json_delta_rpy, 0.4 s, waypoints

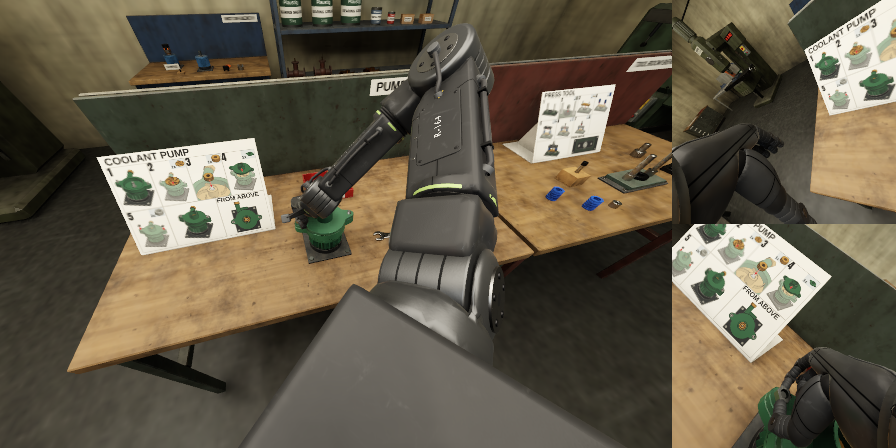R 437 -373 120, 12 6 -99, 87 -49 7, 5, tips 14 25 90, 16 50 92, 6 37 53, -8 35 47, -18 35 43. L 559 102 305, 0 0 -100, -100 0 0, 81, tips 13 10 103, 18 -89 104, 3 -90 105, -11 -90 102, -24 -88 86. Base. Head -56 48. Camera 99 -67 598, 38 -56 -74, -83 -56 0

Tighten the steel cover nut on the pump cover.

{"right": {"position": {"x": -2.8, "y": 0.5, "z": 0.0}, "rotation": {"roll": 2.7, "pitch": -1.8, "yaw": -34.2}, "grip": 0.00, "thumb": {"thumb_x": 1.9, "thumb_y": 6.5, "thumb_z": -3.0}, "index": {"index_x": 1.2, "index_y": -8.0, "index_z": -4.2}, "middle": {"middle_x": 0.0, "middle_y": -0.5, "middle_z": 0.6}, "ring": {"ring_x": -0.3, "ring_y": -0.7, "ring_z": 0.5}, "little": {"little_x": 0.4, "little_y": 0.0, "little_z": -0.1}}, "left": {"position": {"x": 0.1, "y": 0.6, "z": -0.1}, "rotation": {"roll": -0.1, "pitch": -0.1, "yaw": 0.0}}, "base": {"forward": 0.4, "left": 0.2, "turn_left": 0.1}, "head": {"pan": 0.1, "tilt": 0.0}}
